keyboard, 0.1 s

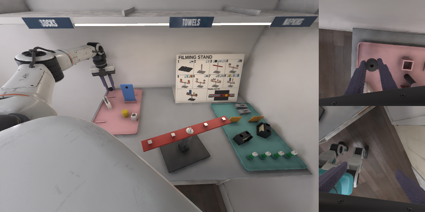R 337 252 -78, -11 98 -14, 80 0 -60, 128. L -342 444 615, 0 100 0, 96 0 27, 30. Base. Head 38 45. Camera 1360, 0 71 71, 100 0 0

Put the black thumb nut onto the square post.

L> a1 r6 s1 x6
